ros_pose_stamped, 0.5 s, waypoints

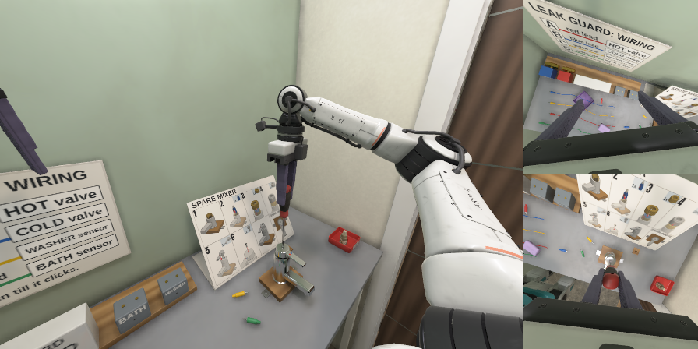R 408 -434 323, 4 0 -100, 14 -99 0, 31. L 567 63 459, 31 -8 -95, 33 -93 19, 128. Base. Camera 136 -66 553, 66 -67 -33, -71 -70 0
right_pose: {position: {x: 0.4075, y: -0.4344, z: 0.3225}, orientation: {x: 0.997, y: 0.069, z: 0.019, w: 0.000}}
right_gripper: {position: 0.0312}
left_pose: {position: {x: 0.5673, y: 0.0635, z: 0.4587}, orientation: {x: 0.971, y: 0.180, z: 0.145, w: 0.069}}
left_gripper: {position: 0.1280}
base: {forward: 0.0000, left: 0.0000, turn_left: 0.000}

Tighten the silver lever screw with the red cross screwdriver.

right_pose: {position: {x: 0.4071, y: -0.4341, z: 0.3229}, orientation: {x: 0.819, y: 0.574, z: 0.016, w: -0.010}}
right_gripper: {position: 0.0001}
left_pose: {position: {x: 0.5674, y: 0.0635, z: 0.4585}, orientation: {x: 0.971, y: 0.179, z: 0.145, w: 0.069}}
base: {forward: 0.0000, left: 0.0001, turn_left: 0.000}
